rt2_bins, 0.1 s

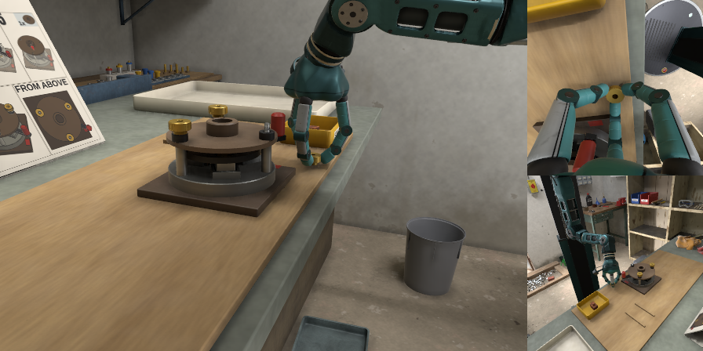R 380 91 32, 0 0 -100, -94 34 0, 22, tips 0 -20 152, 17 10 152, -16 9 152. Base. Camera 21 681 237, 58 -74 -34, -78 -62 2

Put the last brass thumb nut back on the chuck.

0 128 128 132 127 128 129 243 128 128 128 128 128 128 128 128 128 128 128 128
